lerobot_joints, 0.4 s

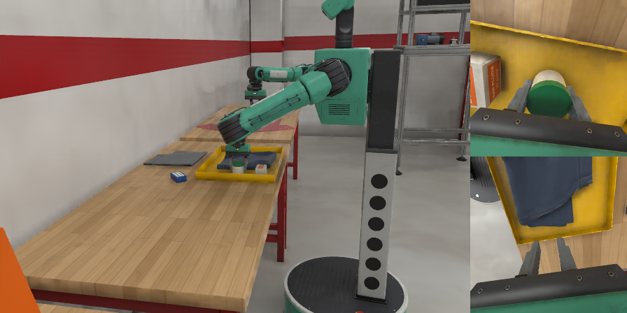R joints 76 57 -76 116 -96 95 -40, 517 -276 250, 0 0 -100, 99 14 0, 28. L joints 62 27 -91 100 63 -81 -6, 505 61 35, 0 0 -100, 99 13 0, 55. Torso joints 719. Base. Camera -88 1759 604, 32 -91 -27, -94 -33 -2
{"right_j1.pos": 76.3, "right_j2.pos": 57.2, "right_j3.pos": -76.1, "right_j4.pos": 116.1, "right_j5.pos": -96.1, "right_j6.pos": 95.4, "right_j7.pos": -40.2, "right_grip.pos": 26, "left_j1.pos": 62.4, "left_j2.pos": 26.5, "left_j3.pos": -91.1, "left_j4.pos": 100.3, "left_j5.pos": 62.7, "left_j6.pos": -81.5, "left_j7.pos": -6.4, "left_grip.pos": 50, "t1.pos": 718.6, "forward.pos": 0.0, "left.pos": 0.0, "turn_left.pos": 0.0}

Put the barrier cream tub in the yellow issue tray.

{"right_j1.pos": 76.3, "right_j2.pos": 57.1, "right_j3.pos": -76.1, "right_j4.pos": 116.1, "right_j5.pos": -96.1, "right_j6.pos": 95.4, "right_j7.pos": -40.2, "right_grip.pos": 26, "left_j1.pos": 62.1, "left_j2.pos": 26.4, "left_j3.pos": -91.3, "left_j4.pos": 99.9, "left_j5.pos": 62.4, "left_j6.pos": -81.1, "left_j7.pos": -6.6, "left_grip.pos": 41, "t1.pos": 718.6, "forward.pos": -0.1, "left.pos": 0.1, "turn_left.pos": 0.0}
